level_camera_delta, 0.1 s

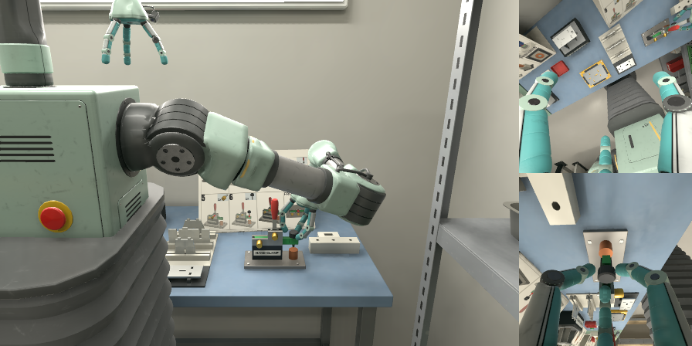R 103 453 939, -33 95 0, -50 -17 -85, 35, tips 0 -25 146, 22 13 146, -23 12 147. L -334 -30 965, 0 100 0, 100 0 0, 142, tips 0 82 147, 71 -41 147, -71 -41 147. Base. Camera 554, 0 28 96, 100 0 0

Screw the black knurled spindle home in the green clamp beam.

R500500501524433500501t500500500i500501500m500500500 L500500500500500500500 B500500500
